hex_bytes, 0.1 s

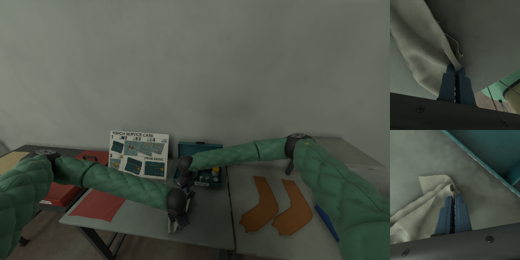R -44 682 489, 0 100 0, 74 0 68, 3. L -67 683 329, 2 99 15, 54 11 -83, 4. Camera 717, 0 49 87, 100 0 0

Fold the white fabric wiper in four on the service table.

7DD824821800800800F4082582081E800800800FFF
